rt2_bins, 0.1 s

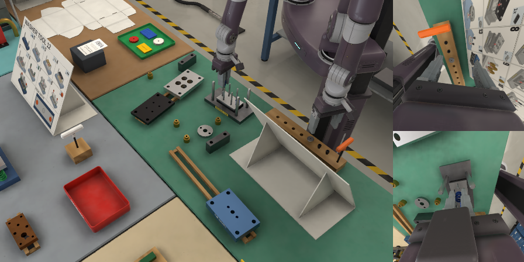R 396 4 960, 0 0 -100, -82 -57 1, 15. L 142 361 1032, 0 0 -100, 99 10 0, 72. Base. Camera 709 1157 1974, -12 -66 -74, -99 17 0

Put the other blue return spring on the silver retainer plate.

0 128 128 123 128 128 128 255 128 128 128 128 128 128 60 128 128 128
